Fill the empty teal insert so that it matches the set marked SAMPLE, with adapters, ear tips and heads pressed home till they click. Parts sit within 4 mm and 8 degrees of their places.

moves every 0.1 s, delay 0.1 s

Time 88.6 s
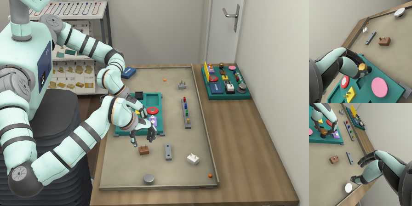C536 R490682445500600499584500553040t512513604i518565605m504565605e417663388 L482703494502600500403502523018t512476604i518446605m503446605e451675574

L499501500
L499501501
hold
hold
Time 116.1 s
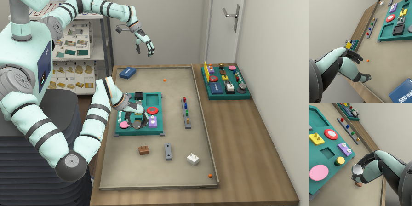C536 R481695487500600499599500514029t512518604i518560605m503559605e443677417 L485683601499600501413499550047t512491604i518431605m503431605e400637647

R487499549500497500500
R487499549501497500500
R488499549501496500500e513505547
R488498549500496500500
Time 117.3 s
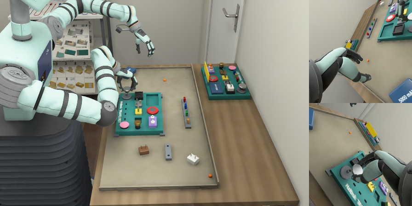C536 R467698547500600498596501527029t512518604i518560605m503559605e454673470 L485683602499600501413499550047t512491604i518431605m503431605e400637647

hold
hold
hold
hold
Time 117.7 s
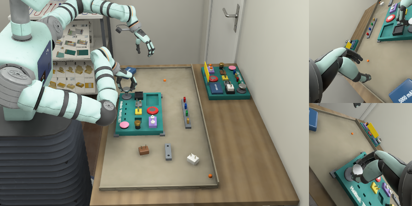C536 R467699548500600498596500527029t512518604i518560605m503559605e454673470 L485683601499600501413499550047t512491604i518431605m503431605e400637647

hold
R499498498
hold
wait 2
R498499497502499500500
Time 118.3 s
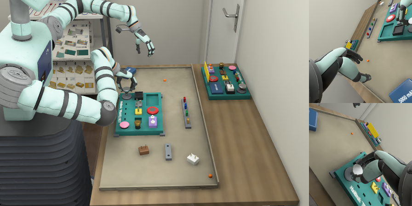C536 R467699548500600498596500527029t512518604i518560605m503559605e454673470 L485683601499600501413499550047t512491604i518431605m503431605e400637647

R498500496503499501500
R498500497
R499501498501500500500
R499502499
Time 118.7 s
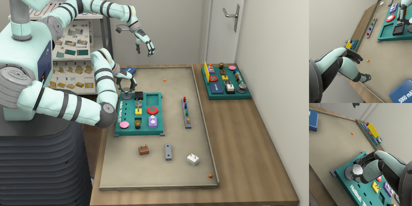C536 R466699547499600501596501528029t512518604i518560605m503559605e454675467 L485683601499600501413499550047t512491604i518431605m503431605e400637647

R499502499
R499503499
R499504500
R499504500
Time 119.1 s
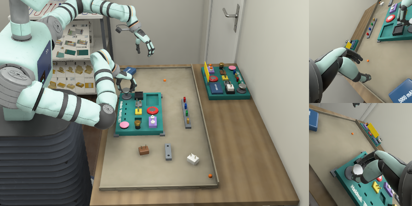C536 R466700547500600502596500528029t512517604i517559605m503558605e454675467 L485683601499600501413499550047t512491604i518431605m503431605e400637647

hold
hold
hold
Rt502515497i500491499m500496500
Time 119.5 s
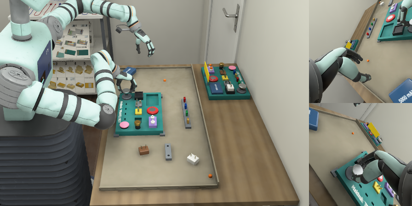C536 R466701548499600502596500528029t512517604i517559605m503558605e454675467 L485683601499600501413499550047t512491604i518431605m503431605e400637647

Rt501505500i500497500m500499500
Rt500499500i500500499m500500499
Rt500498500i500501499m500501499
Rt500498500i500502500m500502500
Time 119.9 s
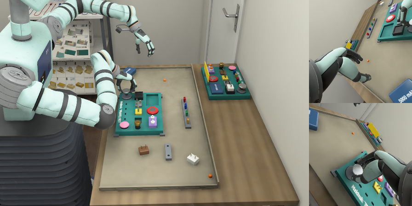C536 R466701548499600502596500528032t512516605i518561605m503559605e454675467 L485683601499600501413499550047t512491604i518431605m503431605e400637647

Rt500498499i500502500m500503500
Rt500495500i500505501m500507501
Rt500495500i500506500m500508500
Rt501496500
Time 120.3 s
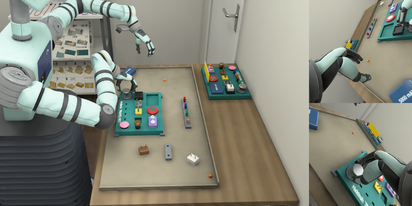C536 R466701548499600502596500528040t512512604i518565605m503564605e454675467 L485683601499600501413499550047t512491604i518431605m503431605e400637647

Ri500503500m500503500
hold
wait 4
R499498499
R499496499
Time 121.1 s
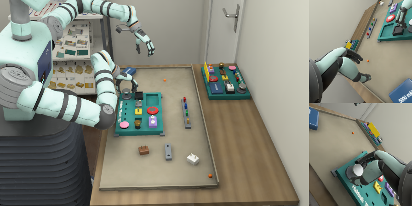C536 R466701548499600501596500528047t513510604i518569605m503569605e454675467 L485683601499600501413499550047t512491604i518431605m503431605e400637647

R499491499
R498487499
R498487499499500499500
R498489499498500499500t500504500i500497500m500497500
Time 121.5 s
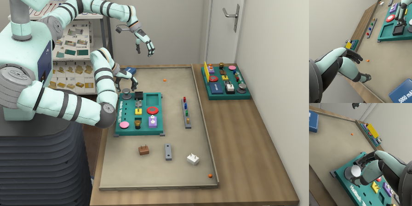C536 R466697548500600501596500528047t513510604i518569605m503569605e454674468 L485683601499600501413499550047t512491604i518431605m503431605e400637647

R498493499498500499500t500510500i500492500m500492500
R499496499t500513500i500488500m500488500
R499498499t500511500i500488500m500488500
R499500499t500510500i500489500m500489500
